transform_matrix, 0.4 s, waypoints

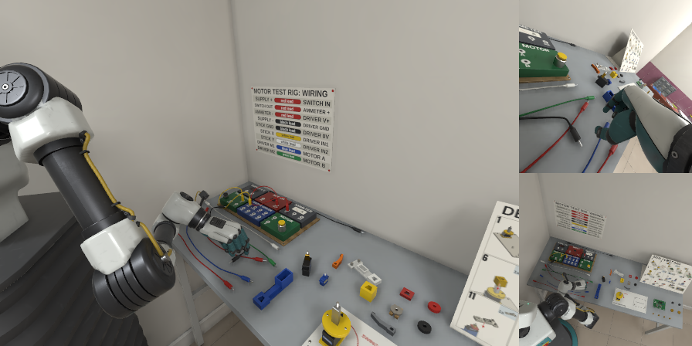R 140 -478 63, -7 -26 -96, -33 -90 27, 18, tips 15 24 125, 15 70 126, 7 43 73, -10 40 66, -21 40 59. Base. Camera -459 -511 580, 91 -7 -41, -11 -99 -7
matrix: 0.941 -0.332 -0.070 0.140 -0.338 -0.905 -0.259 -0.478 0.023 0.267 -0.963 0.063; gripper: 0.018; thumb: 0.015 0.024 0.125; index: 0.015 0.070 0.126; middle: 0.007 0.043 0.073; ring: -0.010 0.040 0.066; little: -0.021 0.040 0.059
base: 0.000 0.000 0.000

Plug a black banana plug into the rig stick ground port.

matrix: 0.815 -0.576 0.065 0.152 -0.543 -0.798 -0.261 -0.476 0.202 0.178 -0.963 0.065; thumb: 0.015 0.024 0.124
